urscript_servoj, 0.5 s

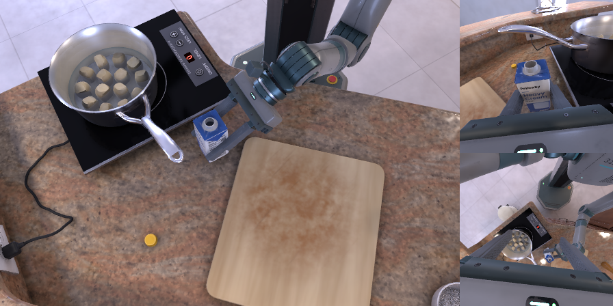R joints 125 48 -70 118 -44 115 -95, 369 -244 1385, 0 0 -100, 0 100 0, 128. L joints 22 -9 -22 109 20 -75 164, 664 -111 989, 61 -62 -50, -71 -70 0, 55. Torso joints 780. Camera 990 55 1766, -38 -13 -92, -25 97 -3
servoj([2.1859, 0.8318, -1.2277, 2.0567, -0.7604, 2.0008, -1.6529]) # right
rq_move(0) # right
servoj([0.3870, -0.1547, -0.3876, 1.8984, 0.3433, -1.3037, 2.8602]) # left
rq_move(145) # left
set_torso([0.780])

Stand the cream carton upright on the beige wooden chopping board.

servoj([2.1858, 0.8323, -1.2277, 2.0582, -0.7604, 1.9998, -1.6521]) # right
servoj([0.4083, -0.1592, -0.3900, 1.9150, 0.3409, -1.3367, 2.8793]) # left
rq_move(155) # left
